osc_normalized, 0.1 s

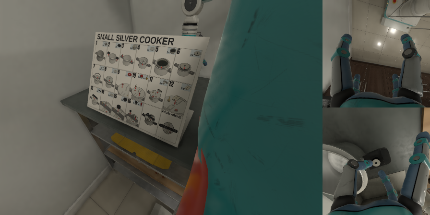R 286 -587 131, 0 0 -100, -46 89 0, 22, tips 0 -20 122, 94 0 110, 0 16 121, -95 0 109. L 299 297 166, 0 0 -100, -50 -87 0, 126, tips 0 73 123, 73 0 123, 0 -73 123, -73 0 123. Base. Head -60 38. Camera 119 -75 291, 39 -68 -62, -87 -50 0

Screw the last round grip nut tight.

[0.000, 0.000, 0.000, 0.000, 0.000, 0.000, 0.53, 0.000, 0.000, 0.000, 0.000, 0.000, 0.000, 0.000, 0.000, 0.000, 0.000, 0.000, 0.000, 0.000, 0.000, 0.000, 0.000, 0.000, 0.000, -1.00, 0.000, 0.000, 0.000, 0.000, 0.000, 0.000, 0.000, 0.000, 0.000, 0.000, 0.000, 0.000, 0.000, 0.000, 0.000, 0.000, 0.000]
